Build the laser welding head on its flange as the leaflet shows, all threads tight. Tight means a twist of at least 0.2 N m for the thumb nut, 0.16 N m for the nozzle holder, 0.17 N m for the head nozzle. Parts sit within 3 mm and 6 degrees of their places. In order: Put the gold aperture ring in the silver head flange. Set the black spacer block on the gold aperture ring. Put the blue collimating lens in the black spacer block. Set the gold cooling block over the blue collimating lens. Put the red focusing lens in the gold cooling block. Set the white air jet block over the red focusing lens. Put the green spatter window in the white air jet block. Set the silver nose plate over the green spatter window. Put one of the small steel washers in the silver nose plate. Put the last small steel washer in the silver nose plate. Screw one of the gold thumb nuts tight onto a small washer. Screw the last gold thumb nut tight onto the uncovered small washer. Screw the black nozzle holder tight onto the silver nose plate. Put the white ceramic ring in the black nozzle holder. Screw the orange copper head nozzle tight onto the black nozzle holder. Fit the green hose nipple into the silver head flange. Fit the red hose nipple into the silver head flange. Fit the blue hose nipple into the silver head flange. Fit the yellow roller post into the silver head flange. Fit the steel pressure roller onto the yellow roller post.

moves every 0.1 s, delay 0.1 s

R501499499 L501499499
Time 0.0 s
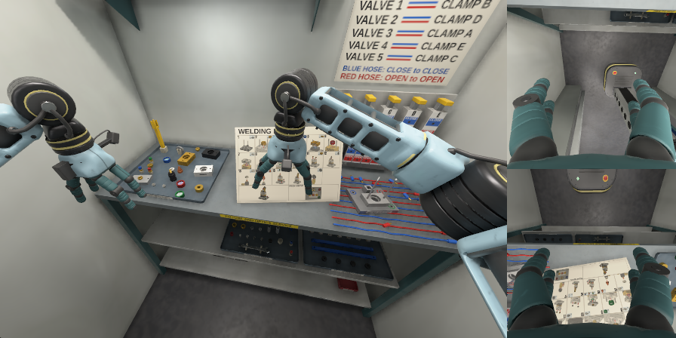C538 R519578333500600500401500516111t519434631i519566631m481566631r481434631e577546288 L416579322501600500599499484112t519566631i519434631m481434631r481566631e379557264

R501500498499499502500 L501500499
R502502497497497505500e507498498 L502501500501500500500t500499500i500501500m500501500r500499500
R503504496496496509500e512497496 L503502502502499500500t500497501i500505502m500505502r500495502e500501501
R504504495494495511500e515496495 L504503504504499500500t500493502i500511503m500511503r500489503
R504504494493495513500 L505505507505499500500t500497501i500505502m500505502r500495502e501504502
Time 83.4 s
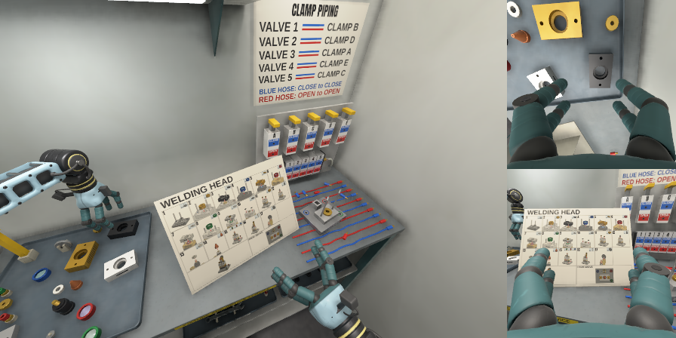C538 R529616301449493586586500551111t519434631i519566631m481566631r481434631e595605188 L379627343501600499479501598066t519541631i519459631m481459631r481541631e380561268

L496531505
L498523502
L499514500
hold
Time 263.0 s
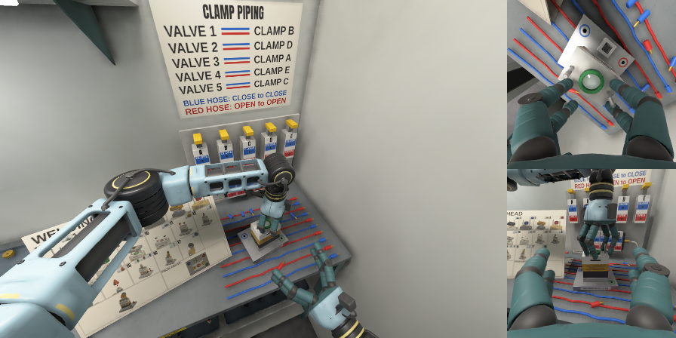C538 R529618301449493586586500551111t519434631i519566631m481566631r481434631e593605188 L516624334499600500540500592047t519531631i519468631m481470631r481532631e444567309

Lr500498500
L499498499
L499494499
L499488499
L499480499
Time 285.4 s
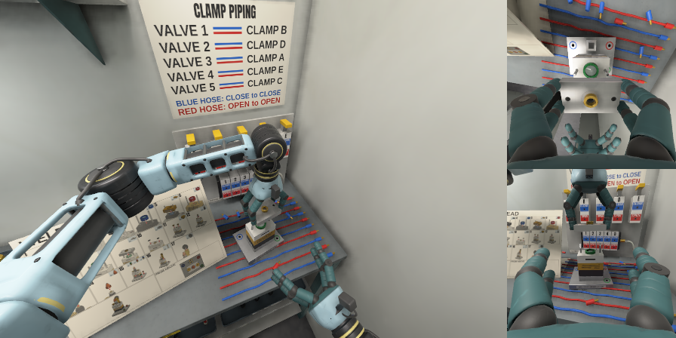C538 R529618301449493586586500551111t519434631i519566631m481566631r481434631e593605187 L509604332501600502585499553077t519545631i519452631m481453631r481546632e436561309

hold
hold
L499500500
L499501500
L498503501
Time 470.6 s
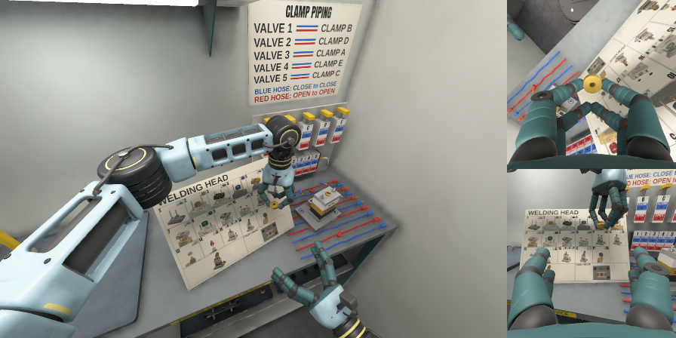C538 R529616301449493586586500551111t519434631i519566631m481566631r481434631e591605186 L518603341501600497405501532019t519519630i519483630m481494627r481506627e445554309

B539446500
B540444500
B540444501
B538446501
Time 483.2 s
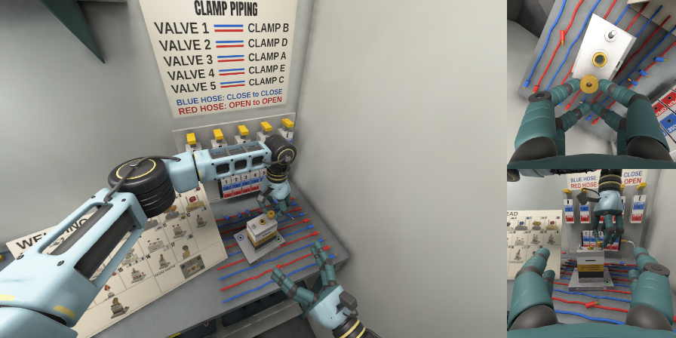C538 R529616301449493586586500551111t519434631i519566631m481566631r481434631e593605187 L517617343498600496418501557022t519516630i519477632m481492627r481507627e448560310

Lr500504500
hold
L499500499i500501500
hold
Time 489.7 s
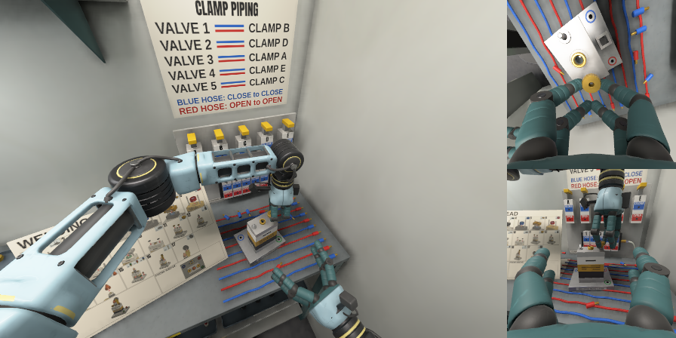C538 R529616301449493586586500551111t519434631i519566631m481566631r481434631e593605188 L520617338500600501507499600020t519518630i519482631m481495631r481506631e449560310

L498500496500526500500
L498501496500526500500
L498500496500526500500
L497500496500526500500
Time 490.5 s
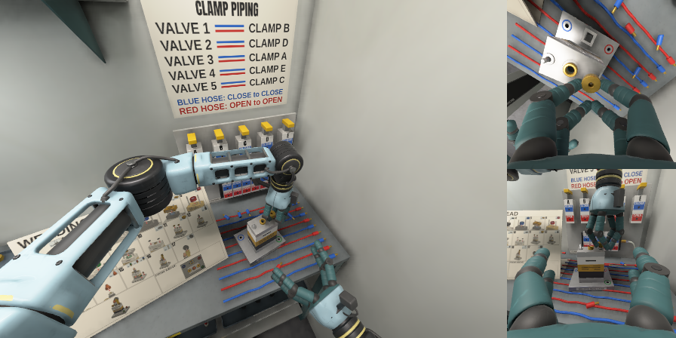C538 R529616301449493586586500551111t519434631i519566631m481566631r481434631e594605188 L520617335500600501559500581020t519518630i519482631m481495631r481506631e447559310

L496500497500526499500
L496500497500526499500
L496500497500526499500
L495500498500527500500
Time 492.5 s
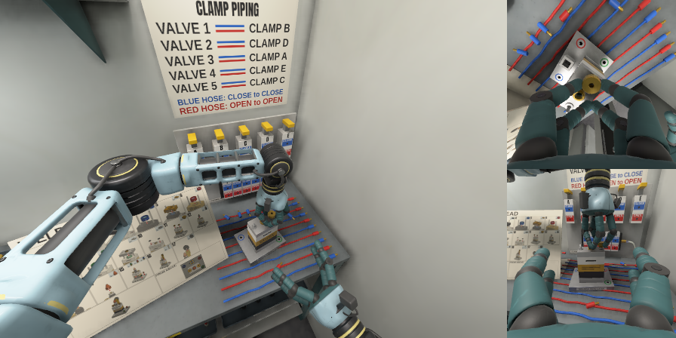C538 R529616301449493586586500551111t519434631i519566631m481566631r481434631e594605188 L514617334501600500591499459020t518518630i519482631m481495631r481506631e441559310

hold
hold
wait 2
L500500500
L500499499
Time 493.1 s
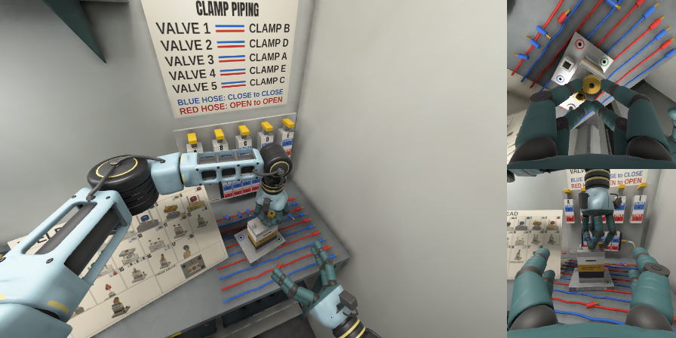C538 R529616301449493586586500551111t519434631i519566631m481566631r481434631e594605188 L513617333501600500591499458020t518518630i519482631m481495631r481506631e441559310

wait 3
L499500500500506500500
L498500501500512500500
L497500502500522500500
L496499502500529500500
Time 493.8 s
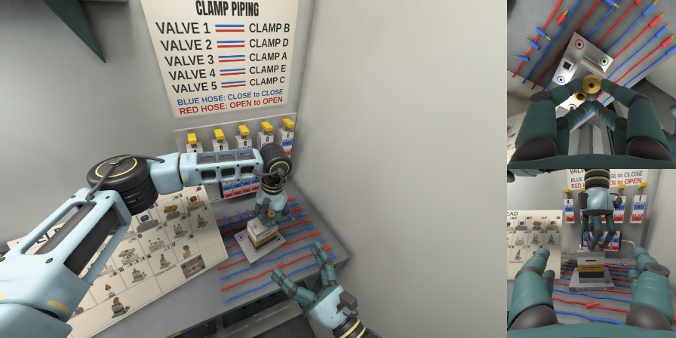C538 R529616301449493586586500551111t519434631i519566631m481566631r481434631e594605188 L513617334501600500587499452020t518518630i519482631m481495631r481506631e440559310

L496499503500535500500
L496499503500537500500
L496500504500538500500
L496499504500539500500
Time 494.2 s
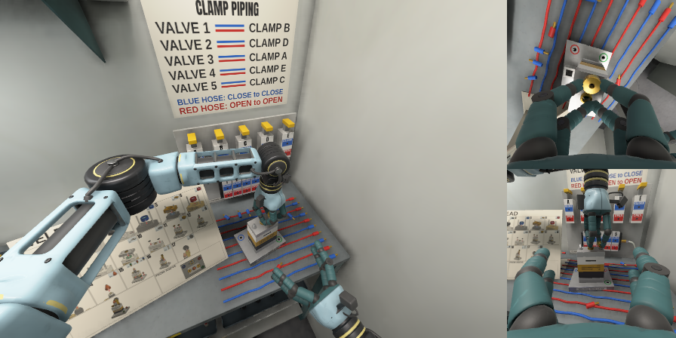C538 R529616301449493586586500551111t519434631i519566631m481566631r481434631e594605187 L512617335501600500565499424015t518516630i519485630m481497630r481505631e439559310

L497500504500539500500
L497500505500539500500t500494498m500513493r500484493
L498500505500539500500
L498500505500539500500
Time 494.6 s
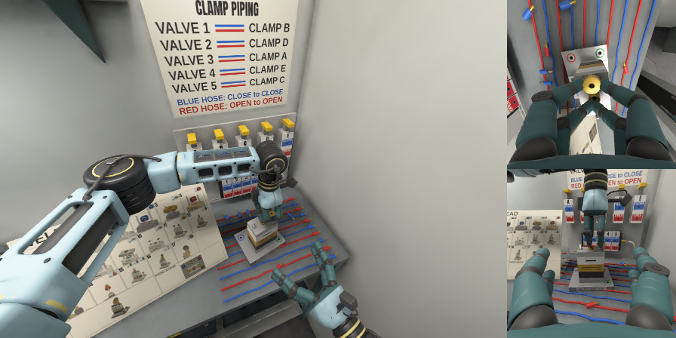C538 R529616301449493586586500551111t519434631i519566631m481566631r481434631e594605187 L510617336500600499528499404015t518516630i519485630m481498630r481505631e439559310

L499500505500539500500
L500500505500539500500
L501499505500539500500
L501499505500539500500
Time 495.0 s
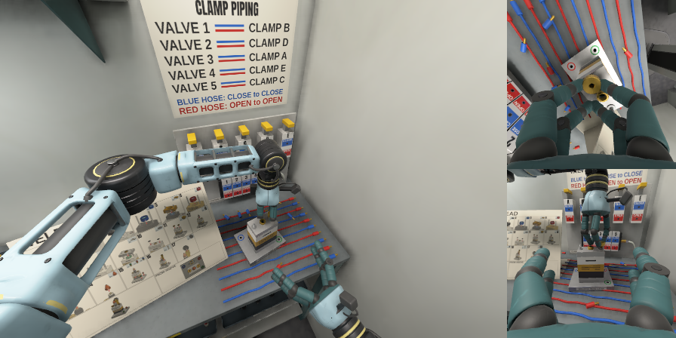C538 R529616301449493586586500551111t519434631i519566631m481566631r481434631e594605187 L510617338500600499486499401015t518516630i519485630m481497631r481505631e440559310

L502499505500539499500
L502499505500537499500
L502499504501532499500
L502499503501526500500
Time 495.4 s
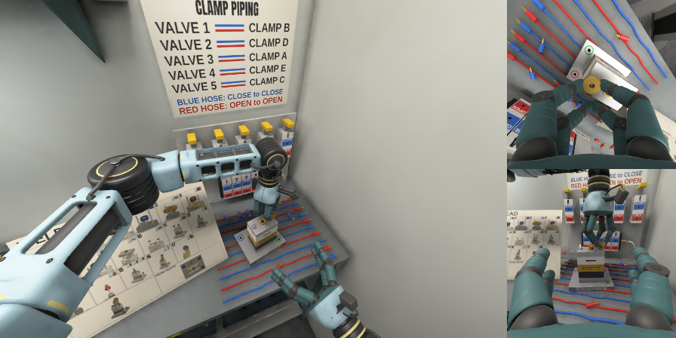C538 R529616301449493586586500551111t519434631i519566631m481566631r481434631e594605187 L511617341500600499444499417015t518516630i519485630m481497631r481505631e441559310

L501499501501517500500
hold
L500499500
hold
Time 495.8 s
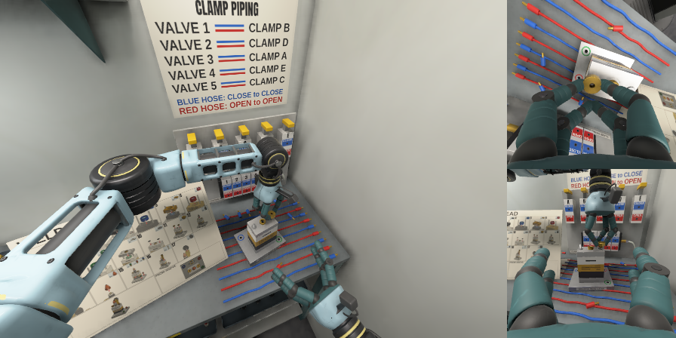C538 R529616301449493586586500551111t519434631i519566631m481566631r481434631e594605187 L511617341500600499433499426015t519516630i519485630m481497631r481505631e442559310

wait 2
Lt500495498i500509497m500510495r500489494
Lt500498499i500503499m500504498r500496498
Lt500501500i500499500m500499500r500501500
Lt500503500i500497500m500497500r500503500
Lt500505500i500495500m500495500r500505500
Lt500511501i500488501m500481500r500518500
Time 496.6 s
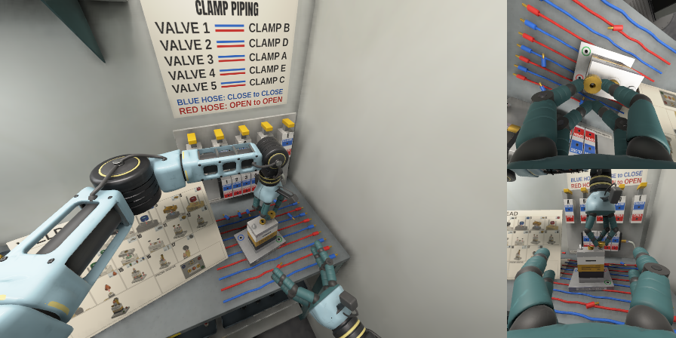C538 R529616301449493586586500551111t519434631i519566631m481566631r481434631e594605187 L512617341500600500432499426021t519520630i519483630m481494631r481508631e442559310

Lt500508501i500491501
Lt500502501i500496501
Lt500497500r500505499
Lm500497500
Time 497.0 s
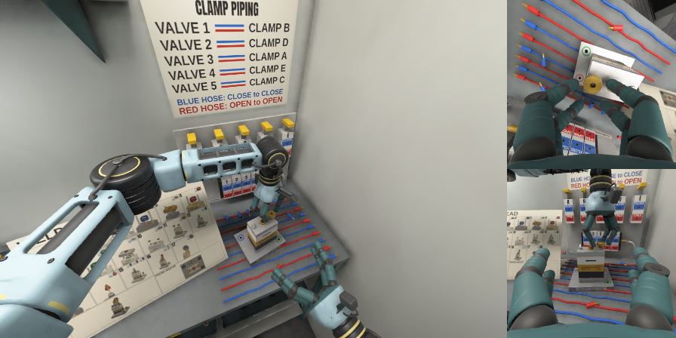C538 R529616301449493586586500551111t519434631i519566631m481566631r481434631e594605187 L512617341500600499432499426035t519527631i519475631m481478631r481523632e442559310

hold
L499498499
L499497498500499500500
L498496497500493500500
L498497496500485500500
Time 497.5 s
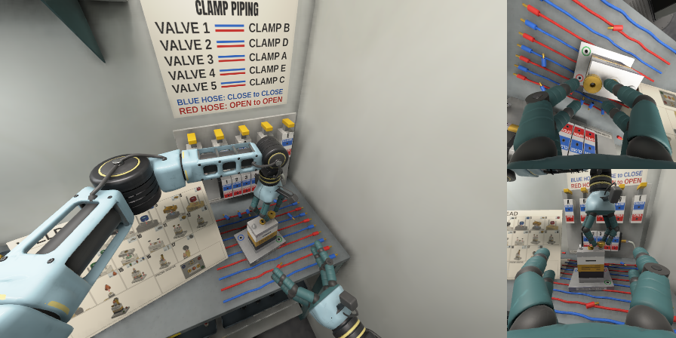C538 R529616301449493586586500551111t519434631i519566631m481566631r481434631e594605187 L511616341500600499433499426032t519524631i519476631m481476631r481524631e442558310

L497498495500473500500
L497499493500463500500
L496500491500450500500
L496500490500440500500
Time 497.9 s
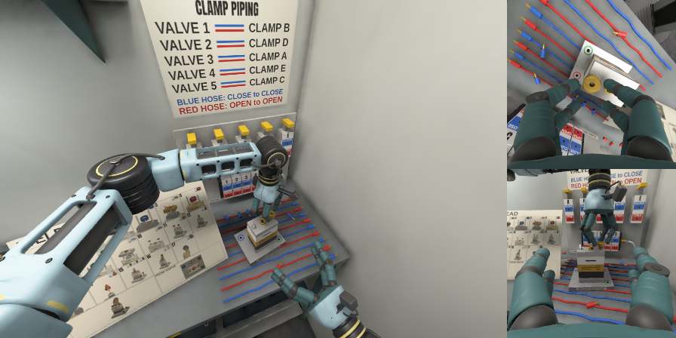C538 R529616301449493586586500551111t519434631i519566631m481566631r481434631e594605187 L511616340500600499457499410032t519524631i519476631m481476631r481524631e440558310

L498500489500433500500
L500499488500430500500
L502499488500429499500
L504499488500429499500
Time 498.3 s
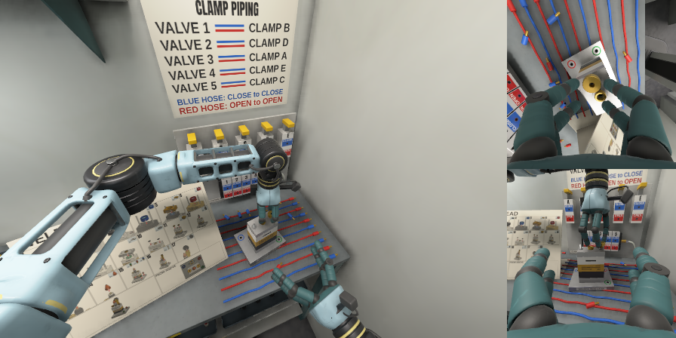C538 R529616301449493586586500551111t519434631i519566631m481566631r481434631e594605187 L511616336500600499526499403032t519524631i519476631m481476631r481524631e439559310

L506499490500429499500
L508499492500428500500
L510499493500428500500e509497500
Re500500501 L511499495500428500500
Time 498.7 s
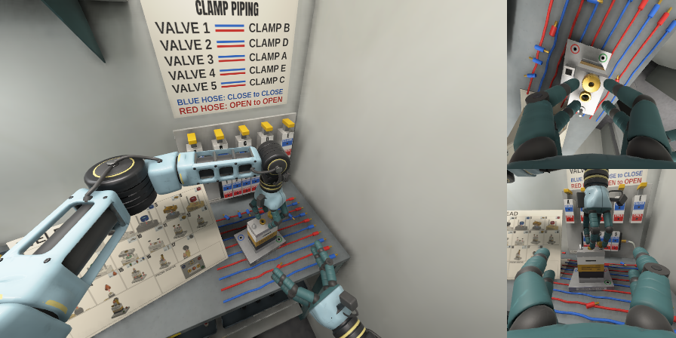C538 R529617301449493586586500551111t519434631i519566631m481566631r481434631e594605187 L513616333501600500590499457032t519524631i519476631m481476631r481524631e441559310

L511500497500429500500
L511501499500429500500
L511500502500429500500e513498500
L510499504500428500500
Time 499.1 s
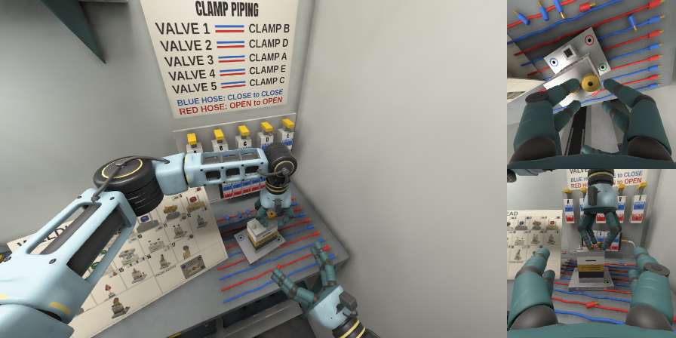C538 R529616301449493586586500551111t519434631i519566631m481566631r481434631e594605187 L517616333501600500595499532032t519524631i519476631m481476631r481524631e444559310

L509499506500428500500
L507499507500428500500
L505499509501429500500
L503500510501429500500
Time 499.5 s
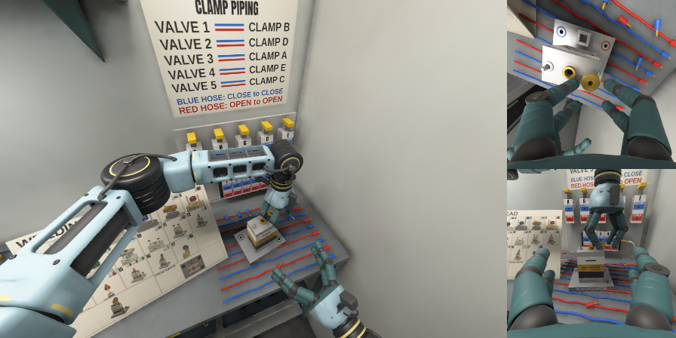C538 R529616301449493586586500551111t519434631i519566631m481566631r481434631e594605187 L520615336500600501545500589032t519524631i519476631m481476631r481524631e448558310

L501500510501429500500
L499500510500428500500
L496499510500428500500
L494499510500428499500
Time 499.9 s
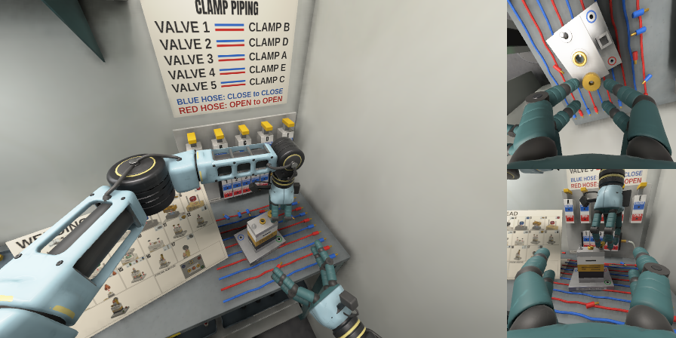C538 R529616301449493586586500551111t519434631i519566631m481566631r481434631e594605187 L520615339499600501479499598032t519524631i519476631m481476631r481524631e450558310

L492499510501429500500
L490500508501430500500
L490500506500436500500
L490500503500444500500
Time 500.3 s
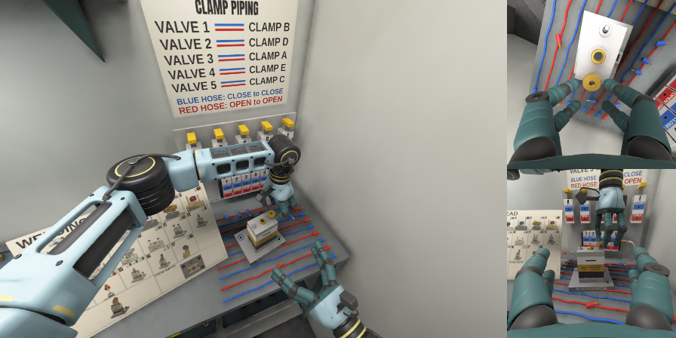C538 R529616301449493586586500551111t519434631i519566631m481566631r481434631e594605187 L518615342499600500417499556032t519524631i519476631m481476631r481524631e448559310

L492499501500455500500
L493499500500466500500
L496499500500479500500
L497500499
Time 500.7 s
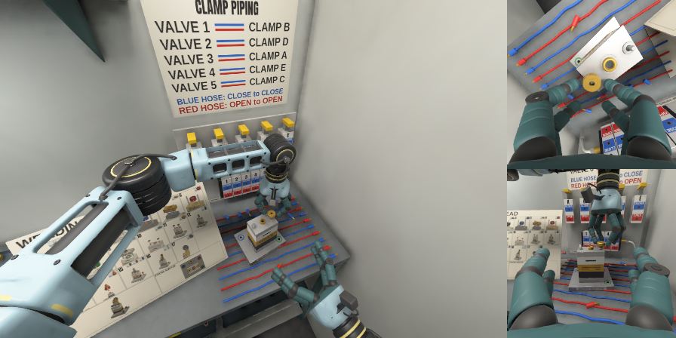C538 R529616301449493586586500551111t519434631i519566631m481566631r481434631e594605187 L516615343499600500401499511032t519524631i519476631m481476631r481524631e447559310

L499502499
L499503499
L499503499
hold
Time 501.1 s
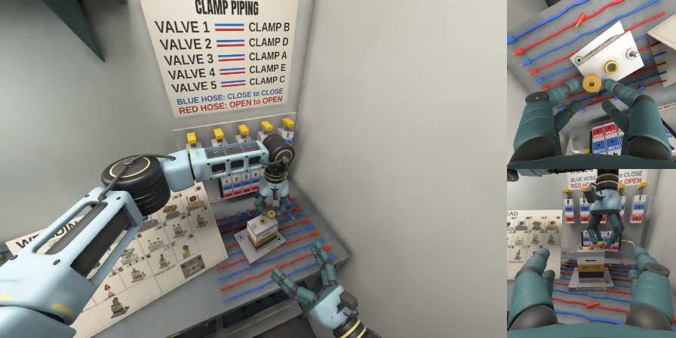C538 R529616301449493586586500551111t519434631i519566631m481566631r481434631e594605187 L515616343499600499400499505032t519524631i519476631m481476631r481524631e447559310

hold
hold
L499499499
L499498500t500495500i500505500m500505500r500496500
hold
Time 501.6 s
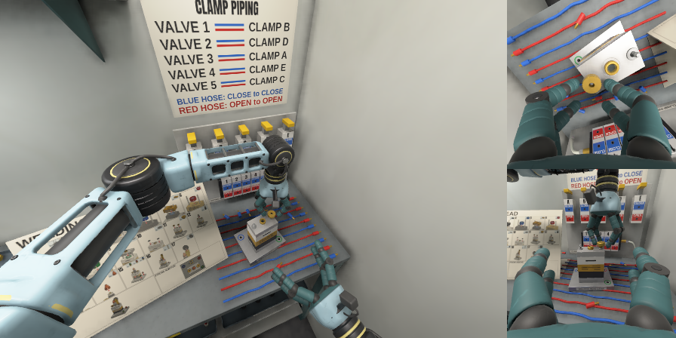C538 R529616301449493586586500551111t519434631i519566631m481566631r481434631e594605187 L515616343499600499400499505028t519522631i519478631m481478631r481522631e446559310

Lt500495500i500505500m500505500r500496500
Lt500495500i500505500m500505500r500496500
Lt500501500i500501500m500505500r500496500
Lt500501500m500505500r500496501
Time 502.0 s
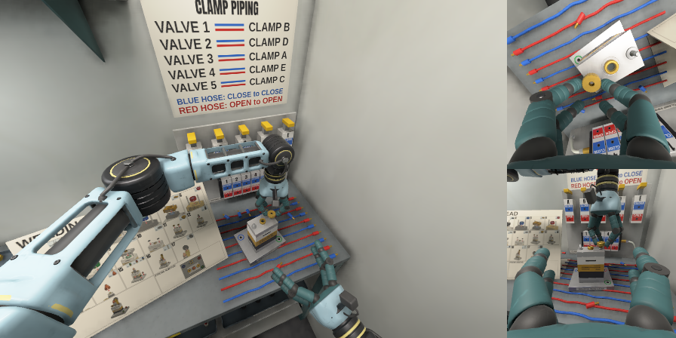C538 R529616301449493586586500551111t519434631i519566631m481566631r481434631e594605187 L515616343499600499400499505023t519519631i519480632m481483631r481518631e447559310

Lm500505500r500496501
Lm500505500r500495500
Lm500505500r500494500
Lm500505500r500494500
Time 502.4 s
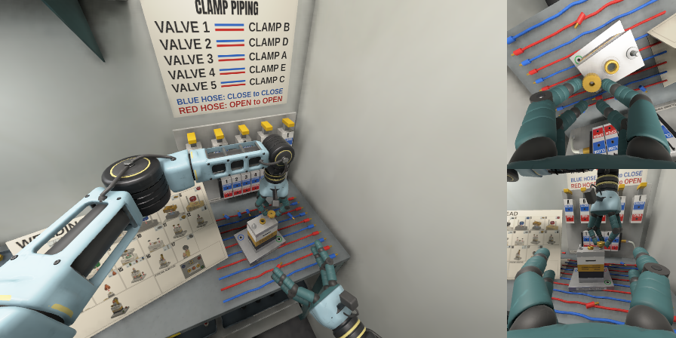C538 R529616301449493586586500551111t519434631i519566631m481566631r481434631e594605187 L515616343499600499400499505024t519520631i519480632m481488631r481513631e447559310

Lm500505500r500494500
Lm500505500r500494500
Lt500499500i500502500m500503500
Lt500495498i500508497m500505497r500495497
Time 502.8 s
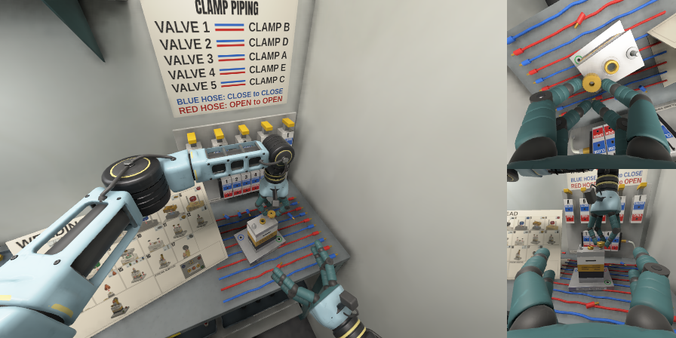C538 R529616301449493586586500551111t519434631i519566631m481566631r481434631e594605187 L515616343499600499400499505022t519519631i519481631m481494631r481507631e447559310

Lt500492497i500513495m500510494r500490494
Lt500490497i500516494m500513493r500487493
Lt500491497
Lr500488494
L500499498500504500500
L501499498500509500500
L502499498500516500500
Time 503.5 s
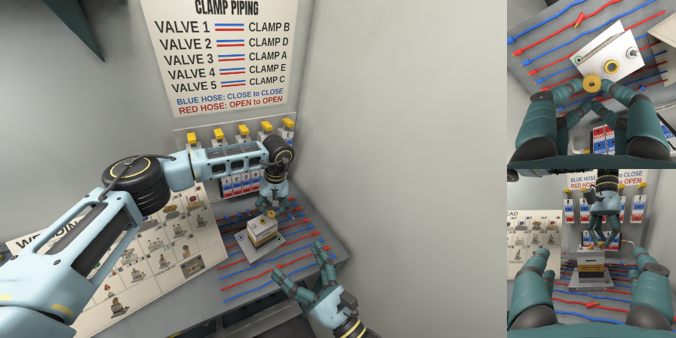C538 R529616301449493586586500551111t519434631i519566631m481566631r481434631e594605187 L515616343499600500400499508020t519518630i519482631m481495630r481506630e447559310

L503499498500523499500
L505499497500530499500
L506499496500537500500
L506499495500541500500
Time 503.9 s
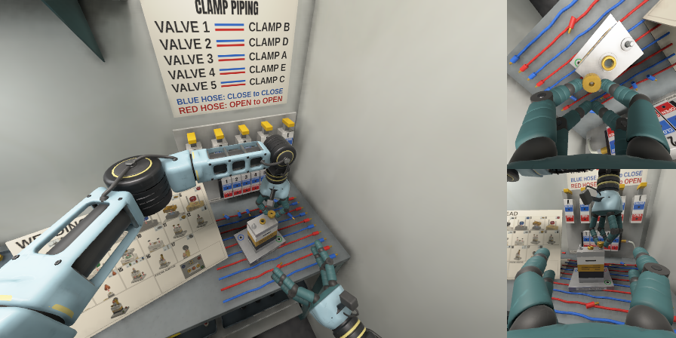C538 R529616301449493586586500551111t519434631i519566631m481566631r481434631e594605187 L517616343499600500409499542020t519518630i519482631m481495630r481506630e448559310

L506499495500543500500
L505499494500543500500
L504499494500543500500
L504498493500543500500
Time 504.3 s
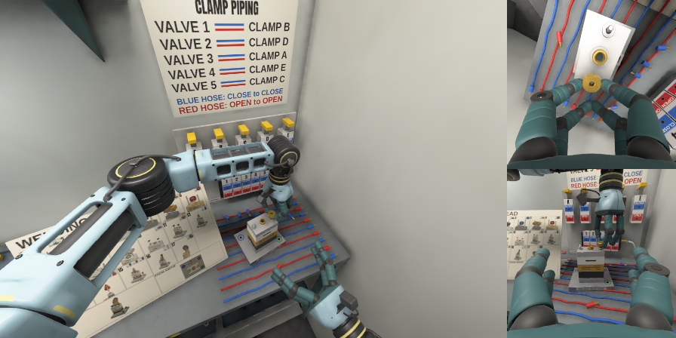C538 R529616301449493586586500551111t519434631i519566631m481566631r481434631e594605187 L519616341499600500438499578020t519518630i519482631m481495630r481506630e449559310

L503498493500543500500
L502498492500543500500
L501498492500543500500
L500498492500543500500
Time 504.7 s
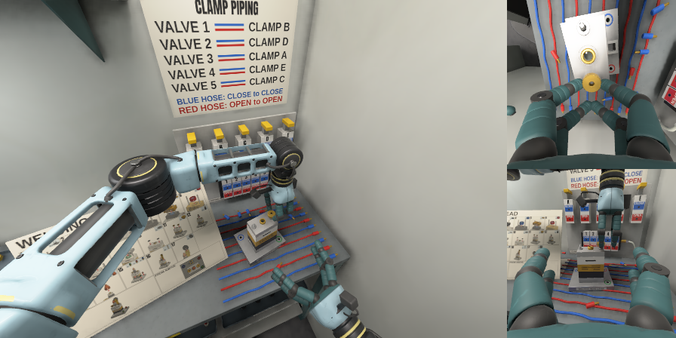C538 R529616301449493586586500551111t519434631i519566631m481566631r481434631e594605187 L520616339499600501480499598020t519518630i519482631m481495630r481506630e449559310

L499498492500543500500
L498498492500544500500
L497499492500544500500
L497499492500544500500
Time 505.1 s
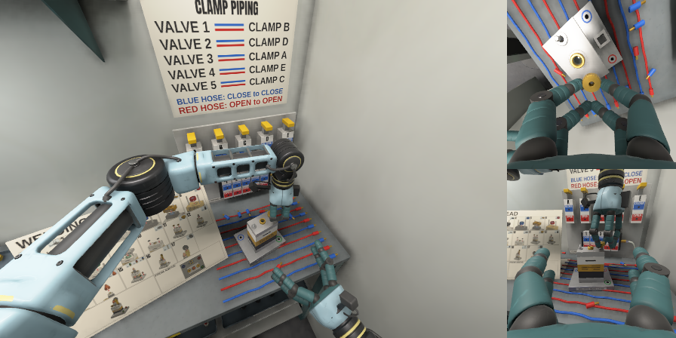C538 R529616301449493586586500551111t519434631i519566631m481566631r481434631e593605187 L520616337500600501521499598020t519518630i519482631m481495630r481506630e448559310

L496499493500543500500
L495498493500543500500
L494498494500543500500
L494498495500544500500
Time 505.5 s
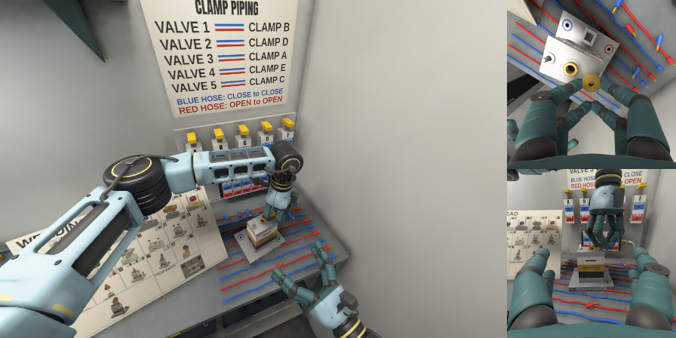C538 R529616301449493586586500551111t519434631i519566631m481566631r481434631e594605187 L519616335500600501562499578020t519518630i519482631m481495630r481506630e447559310

L494498495500544500500
L493498496500544500500
L493498497500543500500
L493499498500543500500
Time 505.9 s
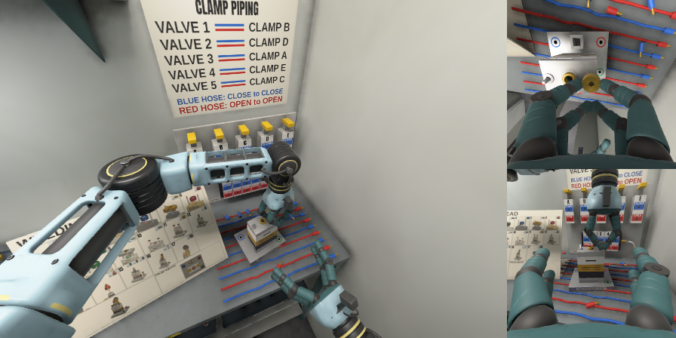C538 R529616301449493586586500551111t519434631i519566631m481566631r481434631e594605188 L517616333501600500593499536020t519518630i519482631m481495630r481506630e445559310

L493499498500543500500
L492499499500544500500
L492499500501544500500
L492499501501544500500
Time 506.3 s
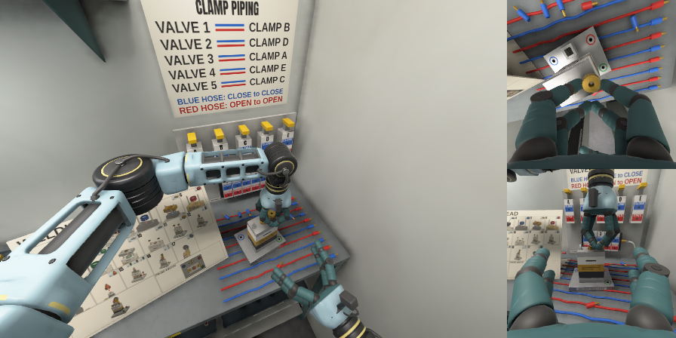C538 R529616301449493586586500551111t519434631i519566631m481566631r481434631e594605188 L515616333501600500599499489020t518518630i519482631m481495630r481506630e442559310

L493498502500543500500
L493499502500543500500
L493499503500543500500
L493499504500544500500
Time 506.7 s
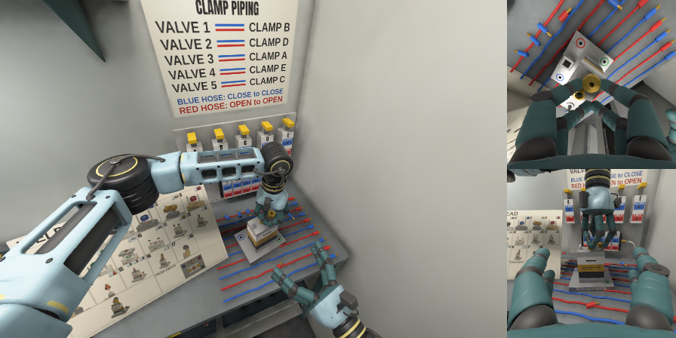C538 R529616301449493586586500551111t519434631i519566631m481566631r481434631e594605188 L513616333501600500587499451020t518518630i519482631m481495630r481506630e441559310

L494499505500544500500
L495499505500543500500
L496500506500543499500
L496500506500543499500
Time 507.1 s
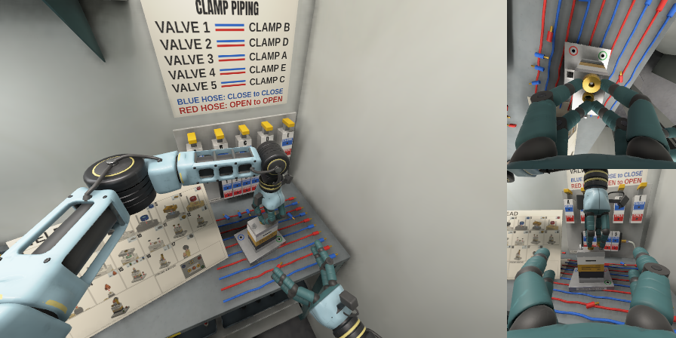C538 R529616301449493586586500551111t519434631i519566631m481566631r481434631e594605188 L511616335500600499555499416020t518518630i519482631m481495630r481506630e439559310

L497500506500543500500
L498499506500543500500
L499499506500544500500
L500499507500544500500
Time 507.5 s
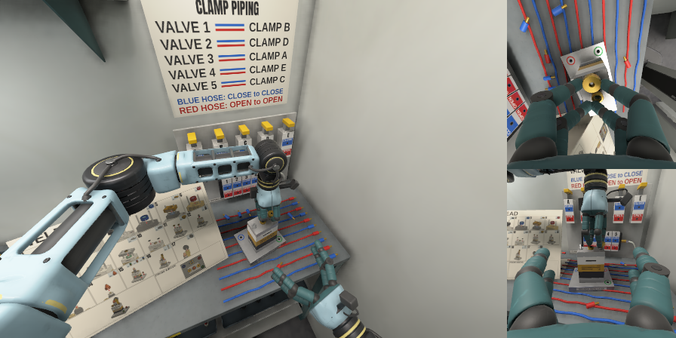C538 R529616301449493586586500551111t519434631i519566631m481566631r481434631e594605187 L510616337500600499511499401020t518518630i519482631m481495630r481506630e439559310

L500499507500544500500
L501499506500543500500
L502499506500542500500
L503499505501539500500
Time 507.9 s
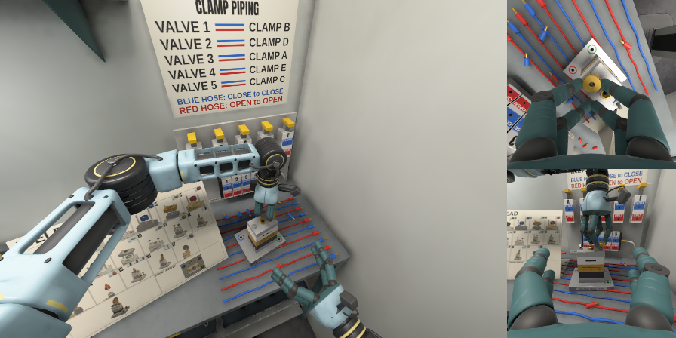C538 R529616301449493586586500551111t519434631i519566631m481566631r481434631e594605187 L510616340500600499460499408020t519518630i519482631m481495630r481506630e440559310

L503499505501534500500
L502499503500527500500
L502499502500520500500
L501499501500513500500
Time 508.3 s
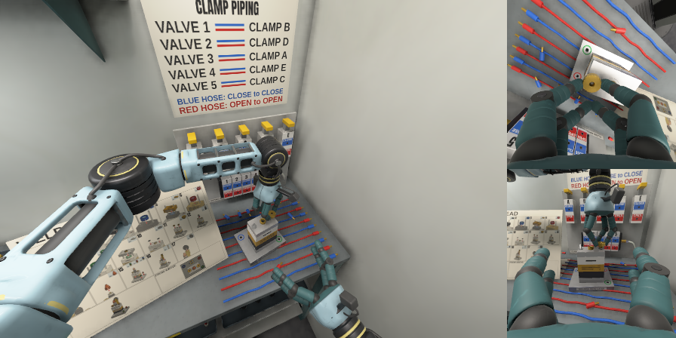C538 R529616301449493586586500551111t519434631i519566631m481566631r481434631e594605187 L511616341499600499435499424020t519519630i519482631m481495630r481506630e442558310

hold
hold
hold
hold
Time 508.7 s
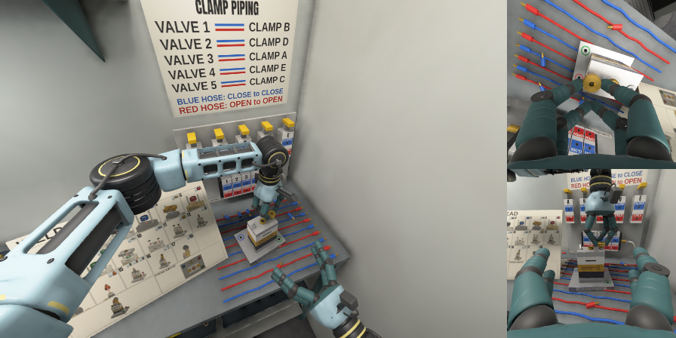C538 R529616301449493586586500551111t519434631i519566631m481566631r481434631e594605187 L511616342499600499432499427020t519519631i519482631m481494630r481506630e442558310

hold
Lt500495499i500508498m500506497r500494497
Lt500501500i500501500m500499500r500499500
Lt500502500i500498500m500498500r500502500
Lt500504500i500496500m500496500r500504500
Lt500508500i500492500m500487500r500514500
Lt500508500m500485501r500516501
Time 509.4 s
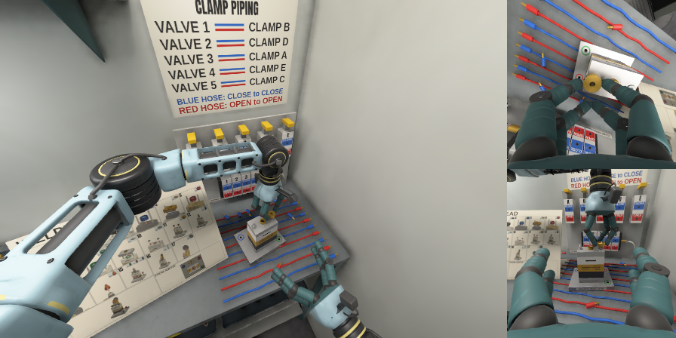C538 R529616301449493586586500551111t519434631i519566631m481566631r481434631e594605187 L511616342499600499432499426029t519524631i519478631m481489630r481511631e442558310

Lt500502500i500497500m500487501
Lt500497500
L499498499m500496500
L500496499t500498500
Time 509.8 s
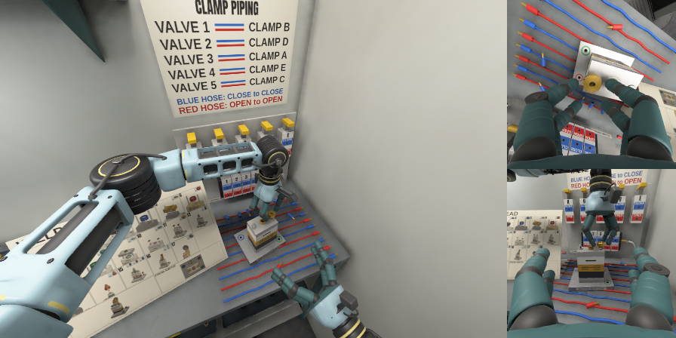C538 R529616301449493586586500551111t519434631i519566631m481566631r481434631e594605187 L511616342499600499432499426033t519524631i519475631m481477631r481523631e442558310

L499495498500496499500
L499496497500489499500
L497498496500479500500
L496499495500468500500
